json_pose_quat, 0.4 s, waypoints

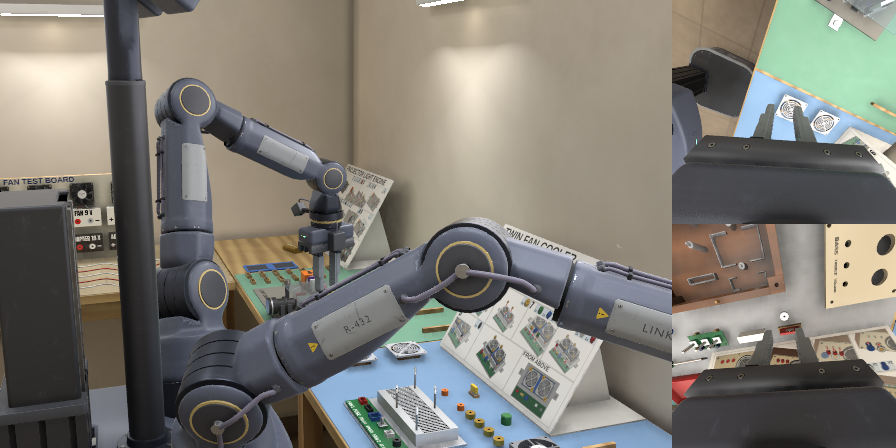R 544 -546 103, 0 0 -100, 10 100 0, 32. L 365 365 161, 0 0 -100, 94 34 0, 27. Base. Camera -69 -1042 605, 30 93 -21, 95 -31 0
{"right": {"position": [0.544, -0.546, 0.103], "rotation": [0.001, 0.048, 0.999, 0.000], "gripper": 0.032}, "left": {"position": [0.365, 0.365, 0.161], "rotation": [0.001, 0.574, 0.819, -0.001], "gripper": 0.027}, "base": [0.000, 0.000, 0.000]}

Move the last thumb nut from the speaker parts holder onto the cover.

{"right": {"position": [0.543, -0.544, 0.040]}}
